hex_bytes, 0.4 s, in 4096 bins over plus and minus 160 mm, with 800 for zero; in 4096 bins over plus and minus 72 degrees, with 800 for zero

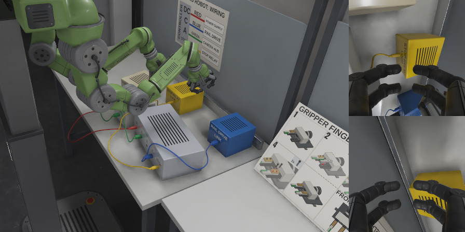R 191 765 1336, 37 85 37, -86 47 -20, 20, tips 18 -18 131, 18 18 131, -18 18 130, -18 -18 131. L 17 764 1371, 48 87 10, 73 -46 50, 18, tips 19 17 130, 18 -17 131, -18 -17 130, -18 17 130. Base. Camera 1726, 4 57 82, 100 -7 0

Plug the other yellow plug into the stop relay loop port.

8108027EE8017FF801D708008008008008008008008008008008008007F47FB7F78007FD7FEDC18008008008008008008008008008008008004AF8BE7FD
